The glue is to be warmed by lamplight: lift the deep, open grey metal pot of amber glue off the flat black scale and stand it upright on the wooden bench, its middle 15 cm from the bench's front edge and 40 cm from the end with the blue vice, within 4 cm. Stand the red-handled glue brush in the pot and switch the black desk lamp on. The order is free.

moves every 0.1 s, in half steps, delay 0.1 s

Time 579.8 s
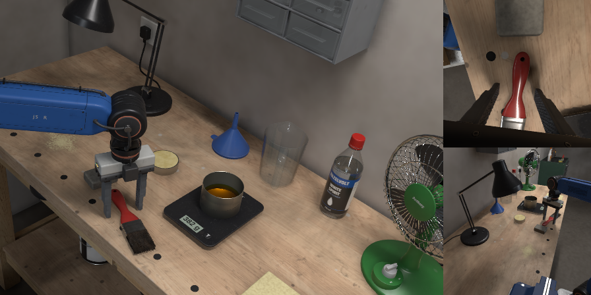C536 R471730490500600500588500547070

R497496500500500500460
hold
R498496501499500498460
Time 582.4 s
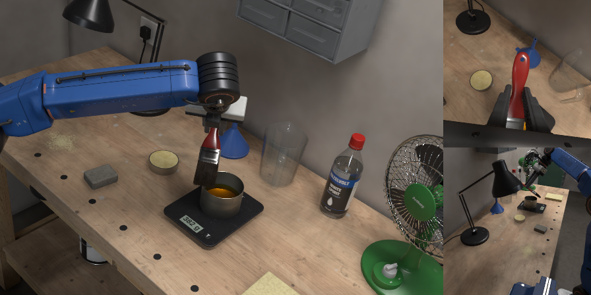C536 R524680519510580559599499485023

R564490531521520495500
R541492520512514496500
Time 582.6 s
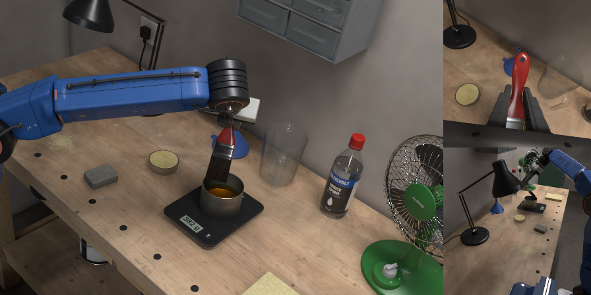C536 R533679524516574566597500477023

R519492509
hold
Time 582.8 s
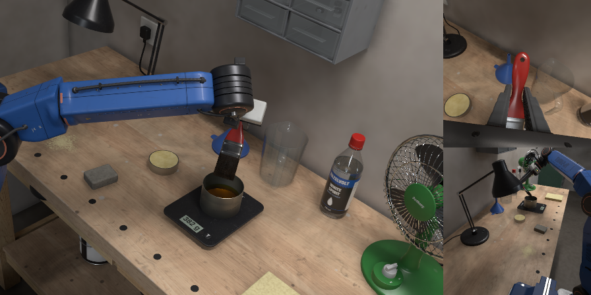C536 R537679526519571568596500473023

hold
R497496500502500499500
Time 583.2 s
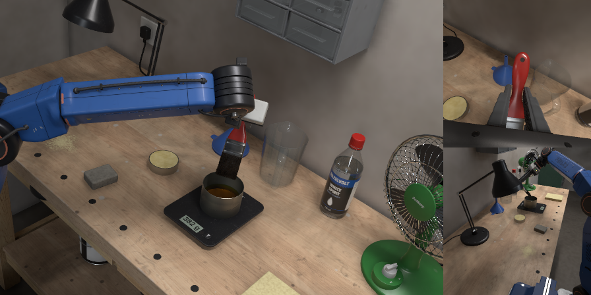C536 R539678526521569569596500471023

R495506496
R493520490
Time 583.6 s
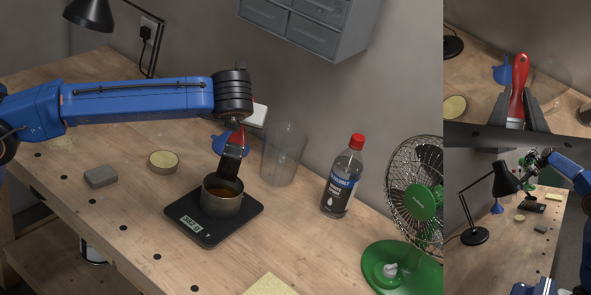C536 R538681526521569569596500471023

R488554476
R489554474
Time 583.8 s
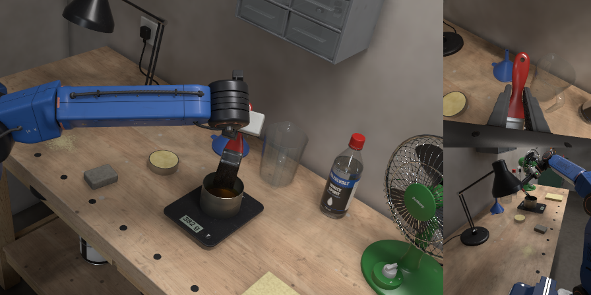C536 R538686524521569569596500471023

R491542480
R492530486
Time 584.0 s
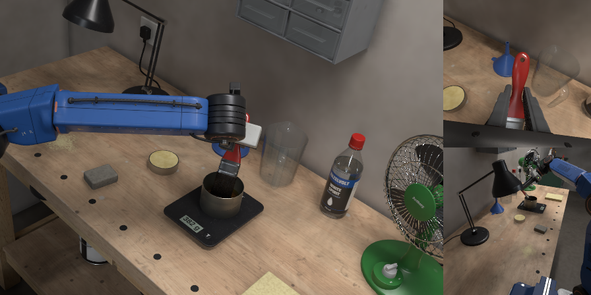C536 R537692521521569569596500471023

R493520490
R494514492
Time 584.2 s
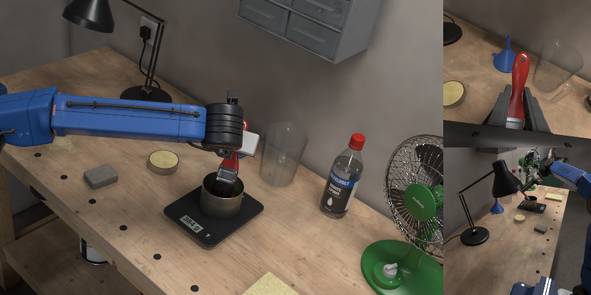C536 R536696520521569569596500471023

hold
hold
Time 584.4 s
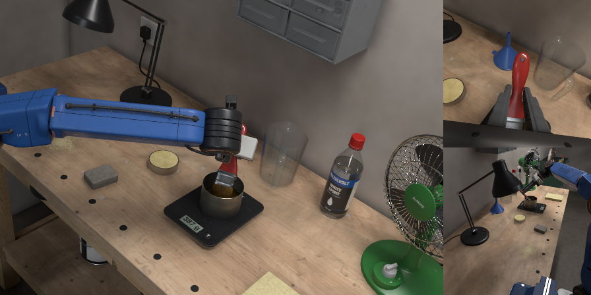C536 R536698519521569569596500471024

R497496500
hold
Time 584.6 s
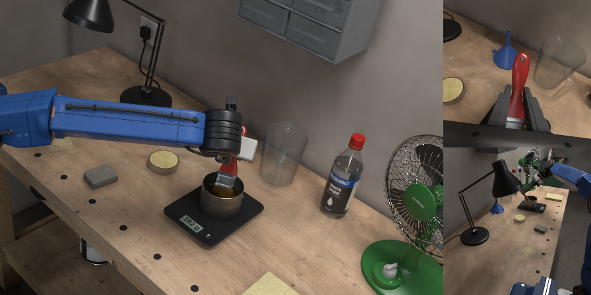C536 R536698519521569569596500471024

hold
hold
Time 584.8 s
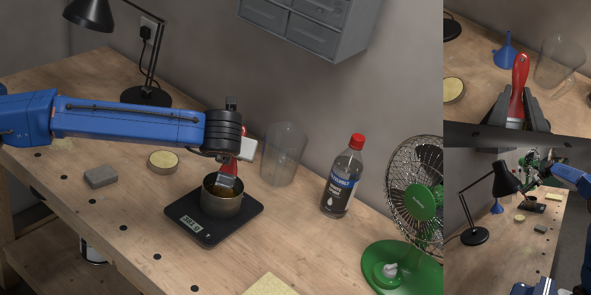C536 R536698519521569569596500471024

R497494500500500500525
hold
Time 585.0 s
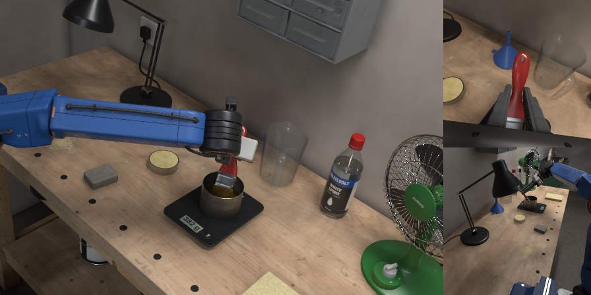C536 R536698519521569569596500471024

hold
hold
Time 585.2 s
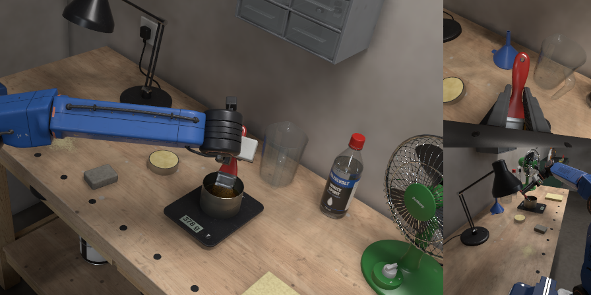C536 R536698519521569569596500471024

hold
hold
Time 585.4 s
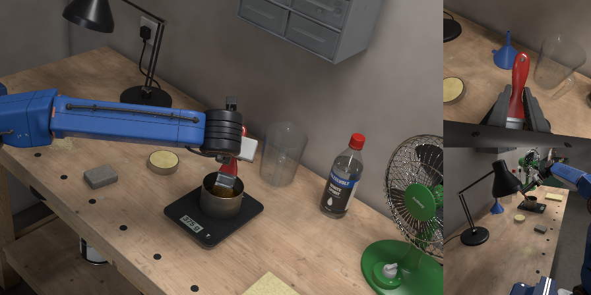C536 R536698519521569569596500471024

hold
hold
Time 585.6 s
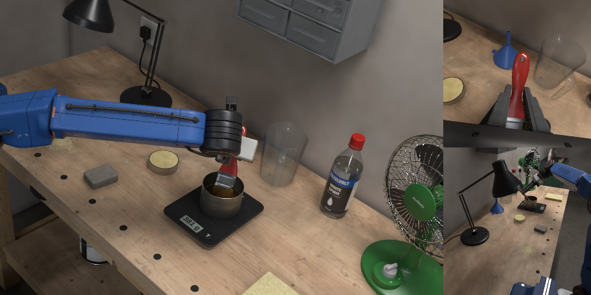C536 R536698519521569569596500471024

hold
hold
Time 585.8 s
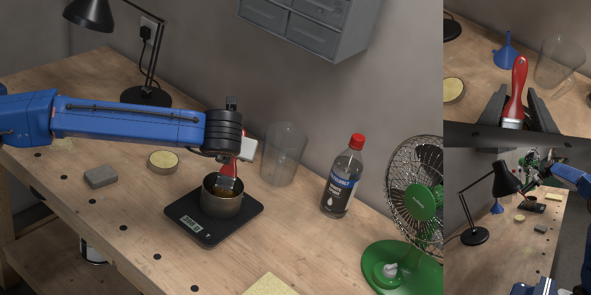C536 R536698519521569569596500471049

R497498500499500498540
R494500492497500500540
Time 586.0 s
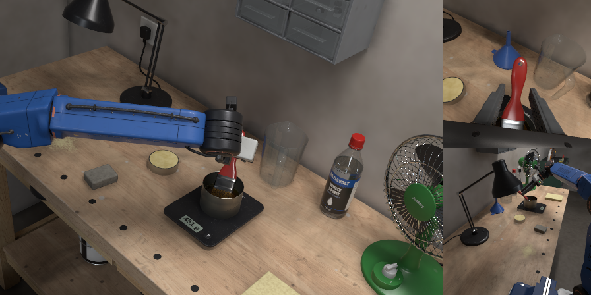C536 R536698519521569569596500471049

R491504480494500502540
R484512457486500505540
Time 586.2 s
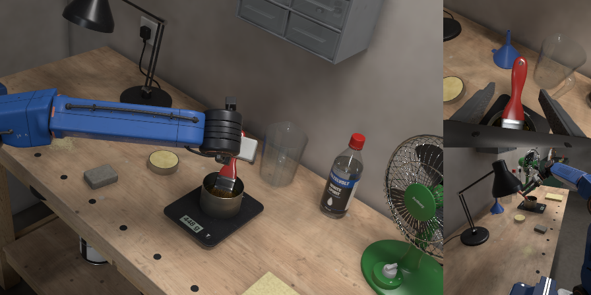C536 R536699518521570569596499471089

R478518442482500505500
R477520433480500507500
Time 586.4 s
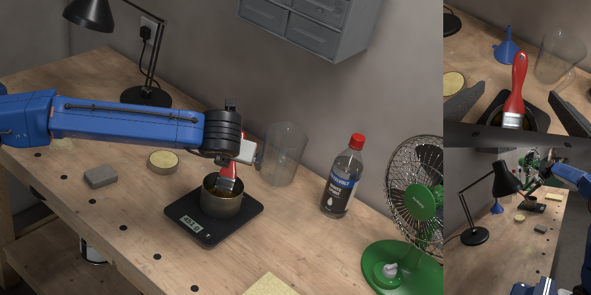C536 R535700514520573566596500471128

R478520435480500507500
R484516450482500505500
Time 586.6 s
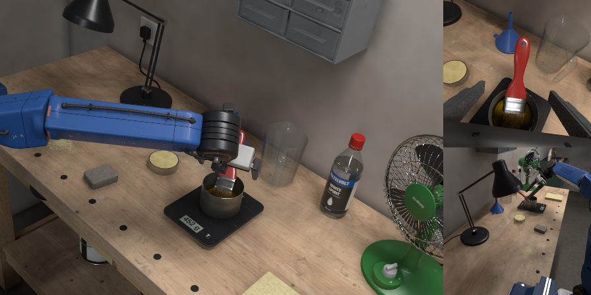C536 R533703507519577561596500471128

R486508470488500504500
R494502487
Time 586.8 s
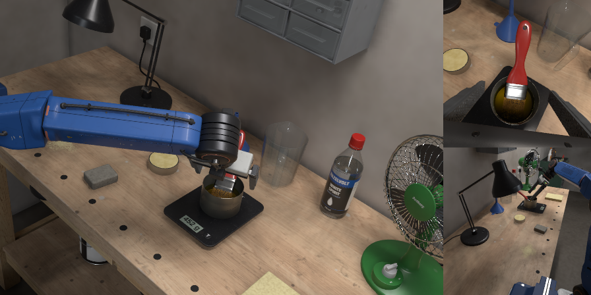C536 R531705502517581556596500471128

hold
hold
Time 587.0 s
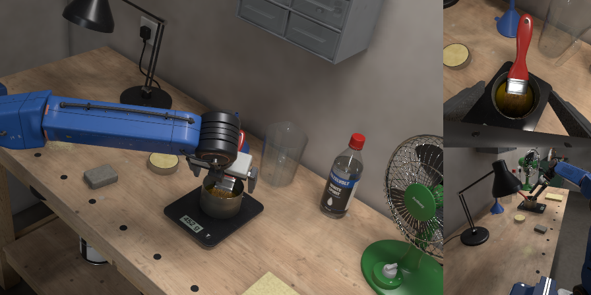C536 R531706500517582554596500471128

hold
hold
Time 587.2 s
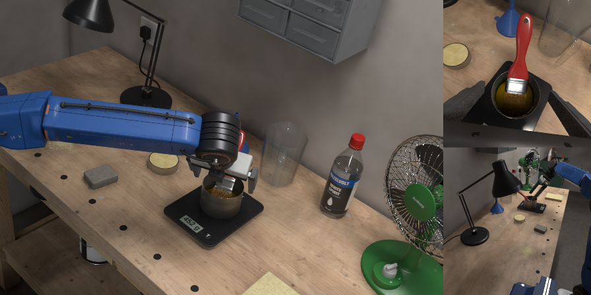C536 R531706500517583554596500471128

hold
hold
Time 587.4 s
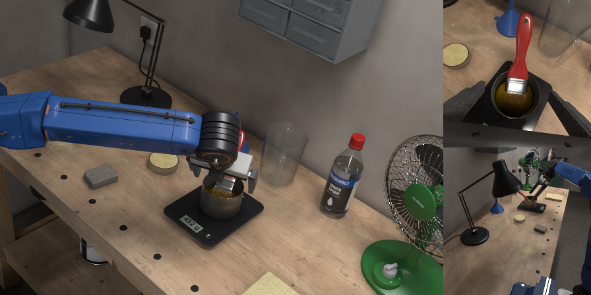C536 R531706500517583554596500471128

R497504502
R496512505
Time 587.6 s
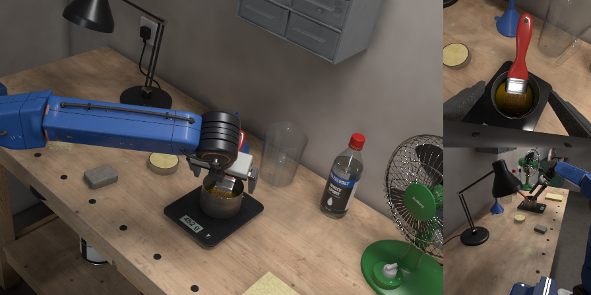C536 R531706500517583554596500471128

R500528510
R500538514
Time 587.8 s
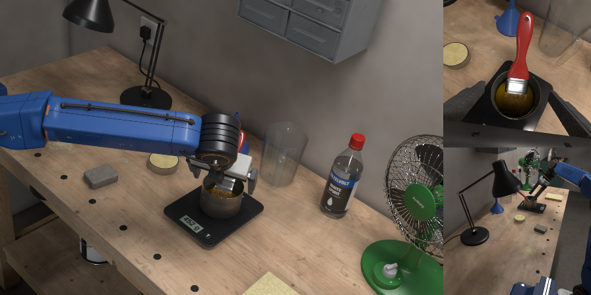C536 R531707501517583554596500471128

R502546516
R500544514
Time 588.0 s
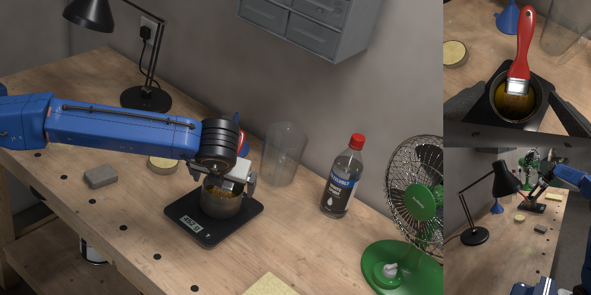C536 R531712502517583554596500471128

R501534509
R500520507
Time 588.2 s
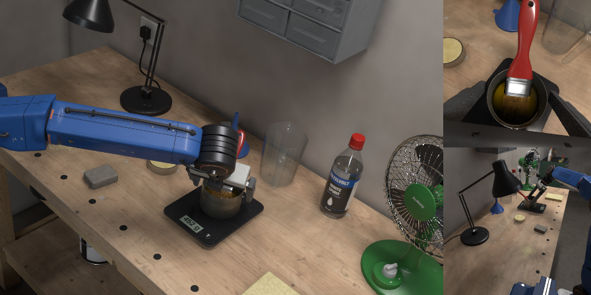C536 R532717504517583554596500471128

hold
hold
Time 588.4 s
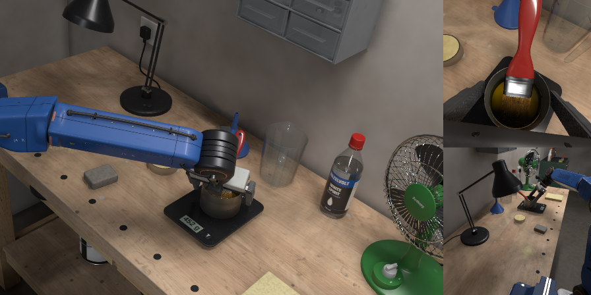C536 R532720504517583554596500471128

R497496500
R497496500500500500460
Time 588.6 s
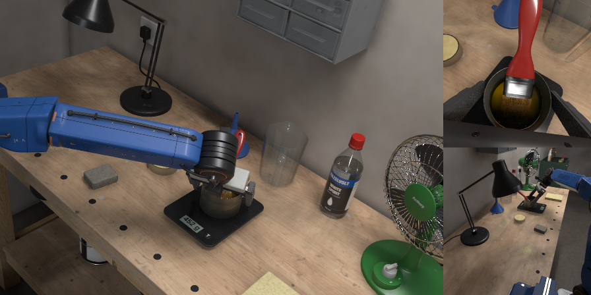C536 R532720505517583554596500471128

R497496500500500500460
R497494500500500500460
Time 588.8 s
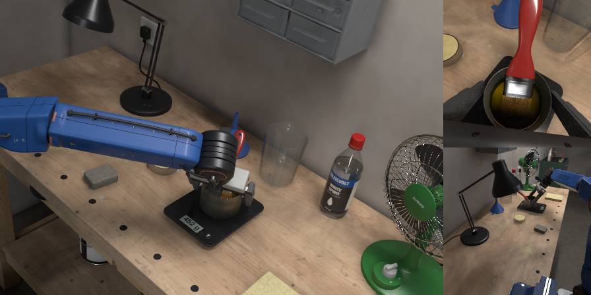C536 R532720505517583554596500471128

hold
hold
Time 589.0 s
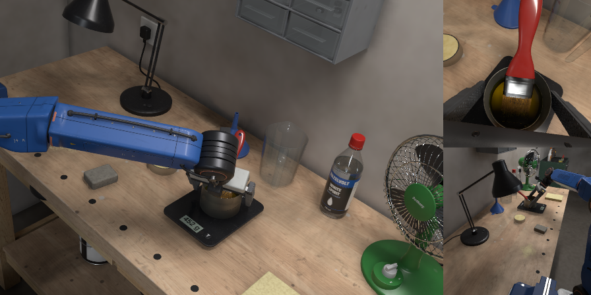C536 R532720504517583554596500471128

hold
R497496500499500498460
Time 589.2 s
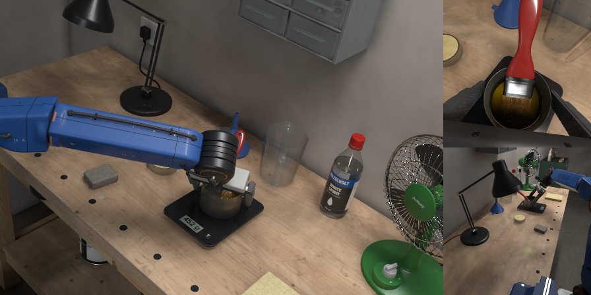C536 R532720504516583554596500471123

R497496500499500498490
R497492500500500500490
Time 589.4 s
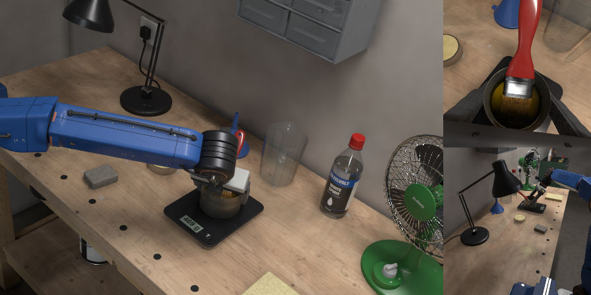C536 R532720504517583554596500471104

R497482500500500500490
R497466500
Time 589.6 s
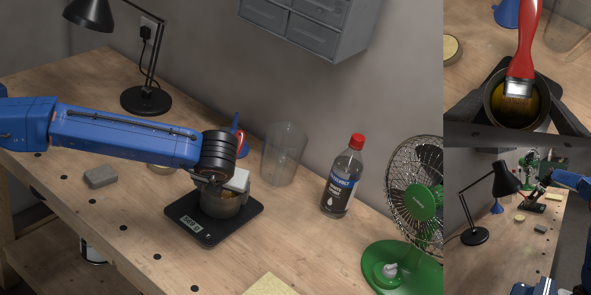C536 R532720504516583554596500471104

R496448501
R497442500
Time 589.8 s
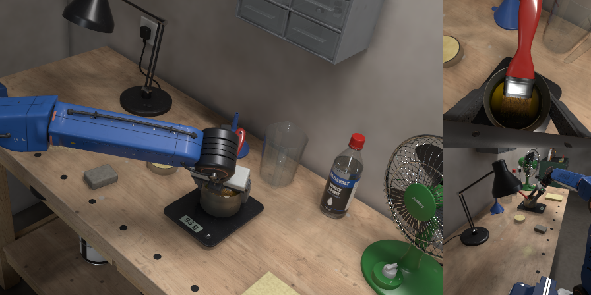C536 R532718504517583553596500471104

R497450500
R498468501
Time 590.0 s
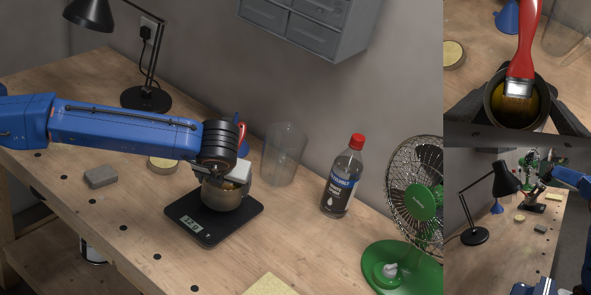C536 R532712504517583553596500471104

hold
hold
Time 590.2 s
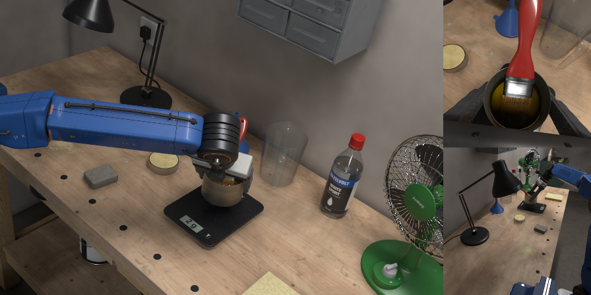C536 R532709505517583553596500471104

hold
R486492505
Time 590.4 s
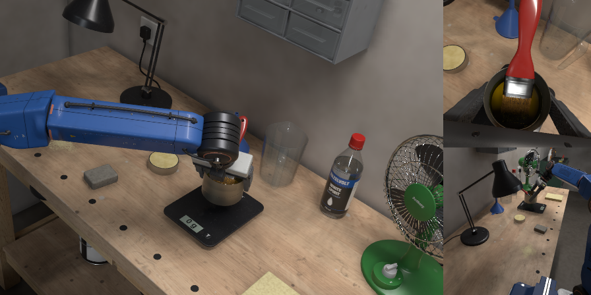C536 R532709505517583553596500471104

R472492512500498500500
R447490525500496500500
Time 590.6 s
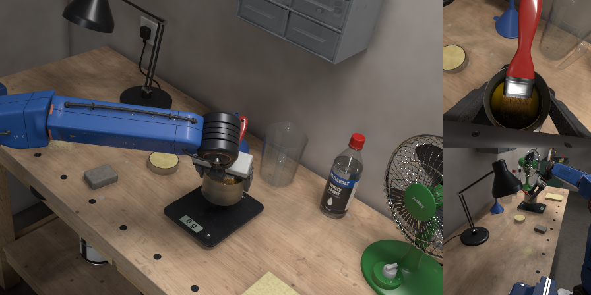C536 R531709505517583554596500471104

R425490536500494500500
R407490546500494500500
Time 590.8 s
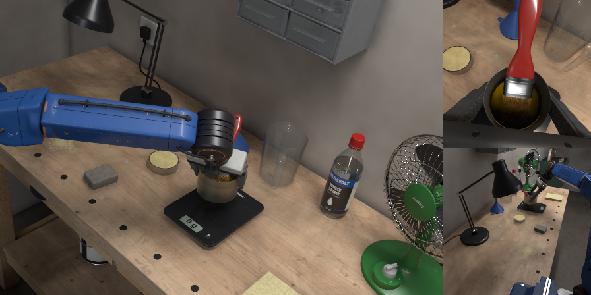C536 R527709507516583554596500472104

R400492549500494500500
R395494552500494500500
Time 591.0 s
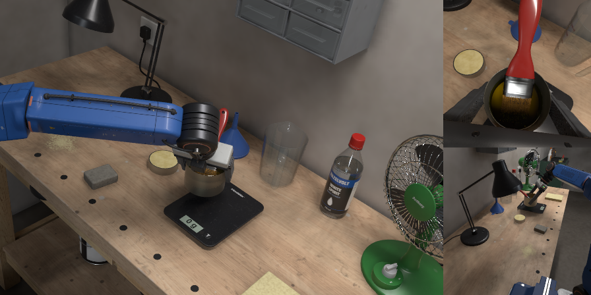C536 R518709512515583554597500474104

R393494553500492500500
R394494555500492500500
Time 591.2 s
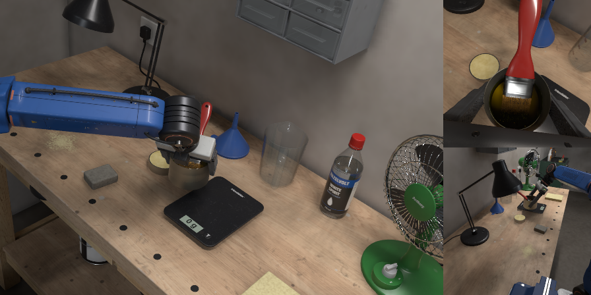C536 R507709517514583554597499476104

R396494554500492500500
R396490551501492502500
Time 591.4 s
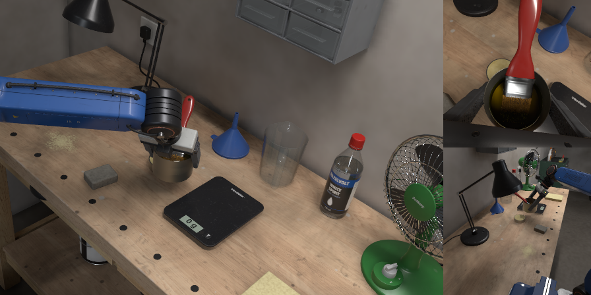C536 R497709523513583554598499478104

R396490551501492502500
R396490554501492502500
